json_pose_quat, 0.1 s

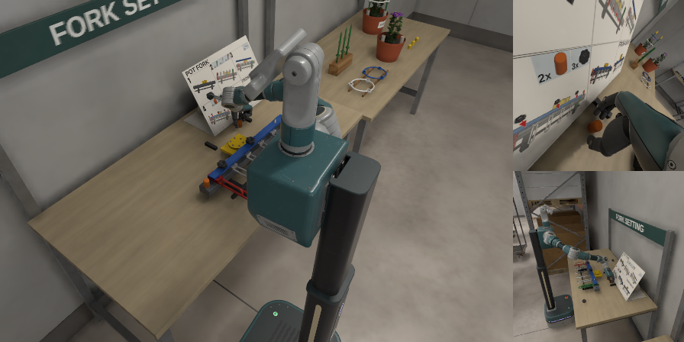R 576 -533 25, 0 0 -100, 17 -98 0, 39, tips 15 20 124, 24 74 125, 6 74 125, -10 40 66, -21 39 60. Base. Camera -218 601 1074, 38 -61 -70, -85 -53 0
{"arm": {"position": [0.576, -0.533, 0.025], "rotation": [0.001, -0.996, -0.088, 0.001], "gripper": 0.039, "thumb": [0.015, 0.020, 0.124], "index": [0.024, 0.074, 0.125], "middle": [0.006, 0.074, 0.125], "ring": [-0.010, 0.040, 0.066], "little": [-0.021, 0.039, 0.060]}, "base": [0.000, 0.000, 0.000]}

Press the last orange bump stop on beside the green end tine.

{"arm": {"gripper": 0.030, "thumb": [0.015, 0.025, 0.124], "index": [0.024, 0.069, 0.125], "middle": [0.006, 0.069, 0.125], "ring": [-0.010, 0.040, 0.067], "little": [-0.022, 0.039, 0.060]}}
